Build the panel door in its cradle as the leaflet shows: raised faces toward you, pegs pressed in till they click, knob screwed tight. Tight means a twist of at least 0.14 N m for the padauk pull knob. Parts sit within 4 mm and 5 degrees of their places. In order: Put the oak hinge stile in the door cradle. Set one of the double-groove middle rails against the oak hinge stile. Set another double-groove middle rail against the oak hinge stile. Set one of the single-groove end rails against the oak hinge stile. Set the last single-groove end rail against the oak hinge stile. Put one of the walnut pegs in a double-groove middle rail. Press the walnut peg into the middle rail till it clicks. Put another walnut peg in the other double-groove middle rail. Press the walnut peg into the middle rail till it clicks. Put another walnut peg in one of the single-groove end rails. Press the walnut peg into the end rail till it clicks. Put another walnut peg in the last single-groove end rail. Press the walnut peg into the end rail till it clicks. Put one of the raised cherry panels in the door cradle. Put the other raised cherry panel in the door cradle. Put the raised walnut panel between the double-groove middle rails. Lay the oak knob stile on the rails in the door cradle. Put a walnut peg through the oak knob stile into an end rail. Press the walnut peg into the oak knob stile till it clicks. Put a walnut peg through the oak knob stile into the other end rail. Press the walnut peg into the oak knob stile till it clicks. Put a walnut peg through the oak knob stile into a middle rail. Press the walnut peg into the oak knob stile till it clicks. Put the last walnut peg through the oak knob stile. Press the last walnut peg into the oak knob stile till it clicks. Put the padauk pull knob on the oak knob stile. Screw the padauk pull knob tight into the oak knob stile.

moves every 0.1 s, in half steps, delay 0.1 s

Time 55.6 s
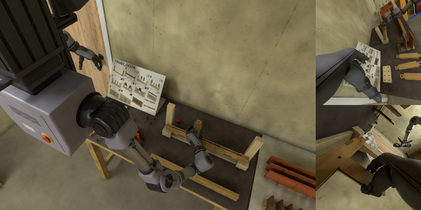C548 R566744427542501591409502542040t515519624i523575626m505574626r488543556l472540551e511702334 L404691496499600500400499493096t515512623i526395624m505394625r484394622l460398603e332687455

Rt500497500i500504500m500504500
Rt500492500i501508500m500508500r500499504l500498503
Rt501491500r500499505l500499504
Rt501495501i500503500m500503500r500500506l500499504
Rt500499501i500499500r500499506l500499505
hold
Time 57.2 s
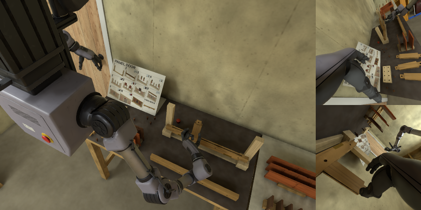C548 R558736414535486593406500535054t515512625i524581626m505581626r489540566l473538559e509699322 L404691496499600500400499493096t515512623i526395624m505394625r484394622l460398603e332687455

R488442465540494494500
R500444470542502500500
R510448475542510508500
R517452479541518514500
R523454481541524520500
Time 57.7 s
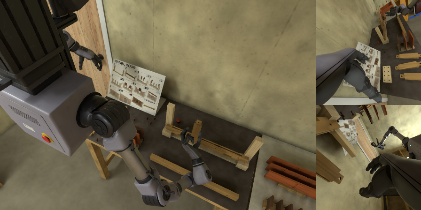C548 R556719405533453582406490532054t515512625i524581626m505581626r489540566l473538559e507699320 L404691496499600500400499493096t515512623i526395624m505394625r484394622l460398603e332687455

R525454483543524523500
R527454486543524523500
R527454486541524522500
R527452486541524522500
R527452486541524522500
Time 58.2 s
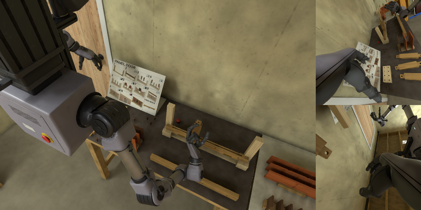C548 R564706399559436550419458542054t515512625i524581626m505581626r489540566l473538559e502702322 L404691496499600500400499493096t515512623i526395624m505394625r484394622l460398603e332687455

R527454486539524524500
R525458487539524526500
R521470489536522528500
R514486493534520530500
R506500494526514528500
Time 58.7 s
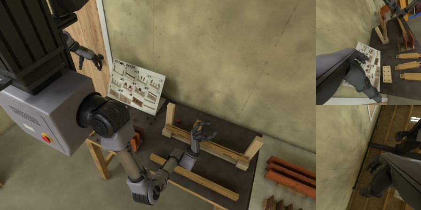C548 R572694393582443509444425534054t515512625i524581626m505581626r489540566l473538559e496706325 L404691496499600500400499493096t515512623i526395624m505394625r484394622l460398603e332687455

R502502498515506517500
hold
R500500500
hold
R500506498504502506500
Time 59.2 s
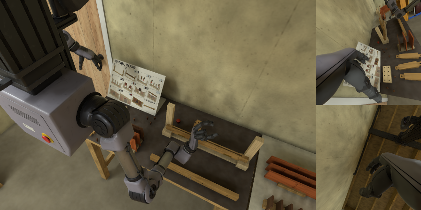C548 R573695392588452500454416529054t515512625i524581626m505581626r489540566l473538559e494707326 L404691496499600500400499493096t515512623i526395624m505394625r484394622l460398603e332687455

R500518496515506523500
R498530496524508537500
R498534496527510544500
R500532496527510544500
R500532498527510544500
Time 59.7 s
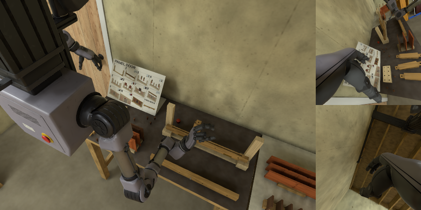C548 R573701391596475489477404517054t515512625i524581626m505581626r489540566l473538559e488709327 L404691496499600500400499493096t515512623i526395624m505394625r484394622l460398603e332687455

R500532498528508542500
R500532496527508544500
R496530500525506544500
R487526509525502544500
R475522519524498541500
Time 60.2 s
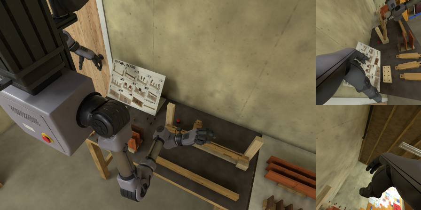C548 R573712390596519481517402491054t515512625i524581626m505581626r489540566l473538559e485710329 L404691496499600500400499493096t515512623i526395624m505394625r484394622l460398603e332687455

R458514532520492539500
R447508541518486537500
R441506547518482537500
R441504547518480537500
R439504548520480537500
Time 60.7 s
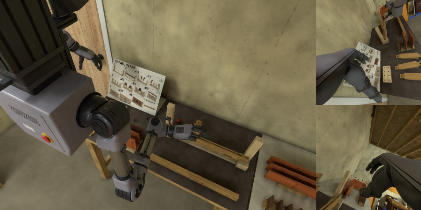C548 R559717401581558498556421476054t515512625i524581626m505581626r489540566l473538559e477712329 L404691496499600500400499493096t515512623i526395624m505394625r484394622l460398603e332687455

R439506548520480537500
R439508550518480537500
R441508551518480535500
R439506550518480537500
R443506547518482535500
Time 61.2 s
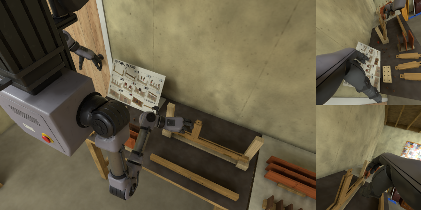C548 R543719415558578521581446477054t515512625i524581626m505581626r489540566l473538559e473712331 L404691496499600500400499493096t515512623i526395624m505394625r484394622l460398603e332687455

R451508541516484531500
R460506534512486527500
R475504523509490519500
R485504513505494510500
hold
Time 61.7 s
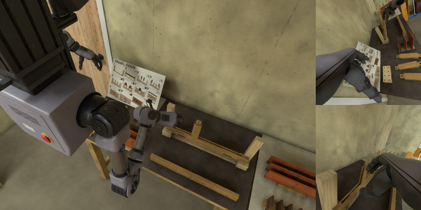C548 R529721426532586539595473484054t515512625i524581626m505581626r489540566l473538559e475713333 L405691496499600500400499493096t515512623i526395624m505394625r484394622l460398603e332687455

R500500502
hold
hold
B500502500
B498509500
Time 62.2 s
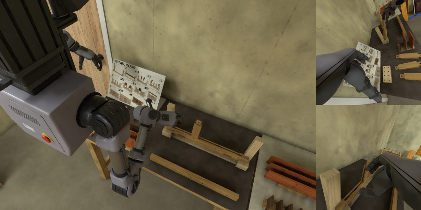C548 R529721427531586540595474484054t515512625i524581626m505581626r489540566l473538559e475713334 L404691496499600500400499493096t515512623i526395624m505394625r484394622l460398603e332687455

B496520500
B493532500
B491542500
B489550500
B488557500
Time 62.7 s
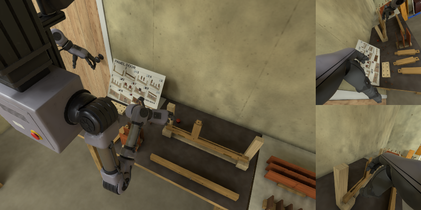C548 R516721430531586540595474484054t515512625i524581626m505581626r489540566l473538559e463713337 L392691500499600500400499493096t515512623i526395624m505394625r484394622l460398603e319687459

B487561501
B487563501
B487562500
B487560500
B488555500
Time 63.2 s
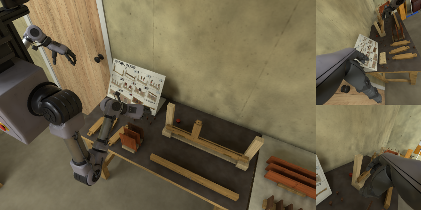C548 R483721439531586540595474484054t515512625i524581626m505581626r489540566l473538559e430713345 L359691508499600500400499493096t515512623i526395624m505394625r484394622l460398603e286687467

B490549500
B492539500
B494530500
B496519500
hold
